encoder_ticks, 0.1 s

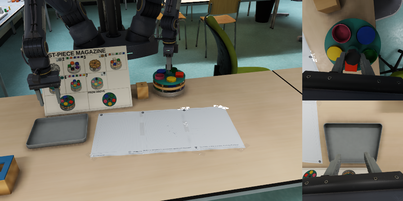R joints 7 48 -9 78 -16 51 -4, 553 -319 172, 0 0 -100, 1 -100 0, 55. L joints 10 30 -2 135 -61 22 -64, 306 245 143, 0 0 -100, -93 37 0, 34. Torso joints 581. Base. Camera 1516 -111 722, -83 17 -53, 22 97 -3
2126,2596,1940,2935,1867,2626,2004,55,2158,2388,2026,3587,1348,2293,1316,34,581,0,0,2048

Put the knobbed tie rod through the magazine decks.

2126,2596,1940,2935,1867,2626,2004,55,2151,2406,2008,3585,1324,2273,1337,26,581,0,0,2048
